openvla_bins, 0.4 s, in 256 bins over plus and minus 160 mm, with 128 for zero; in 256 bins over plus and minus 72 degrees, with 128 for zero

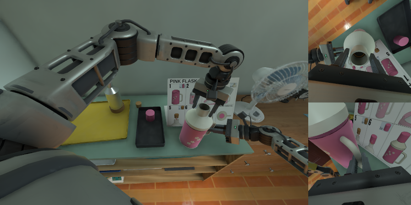R 293 133 541, -74 2 67, 54 -57 62, 14. L 202 29 429, 0 73 68, -73 -47 50, 61. Base. Head 28 43. Camera 567, 0 -73 -68

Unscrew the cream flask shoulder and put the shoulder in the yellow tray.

128 128 128 128 128 128 0 129 128 128 128 128 128 62 128 128 128 128 128
